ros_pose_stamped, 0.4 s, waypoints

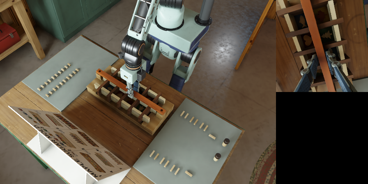R 446 91 99, 0 -1 -100, -100 0 0, 27. Base. Camera 935 483 999, -46 -34 -82, -61 79 1
pose: {position: {x: 0.4460, y: 0.0914, z: 0.0990}, orientation: {x: 0.708, y: -0.706, z: 0.003, w: 0.000}}
gripper: {position: 0.0271}
base: {forward: 0.0000, left: 0.0000, turn_left: 0.000}

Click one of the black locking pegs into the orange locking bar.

pose: {position: {x: 0.4461, y: 0.0915, z: 0.1047}, orientation: {x: 0.708, y: -0.706, z: 0.005, w: 0.001}}
gripper: {position: 0.0363}
base: {forward: 0.0001, left: 0.0000, turn_left: 0.000}
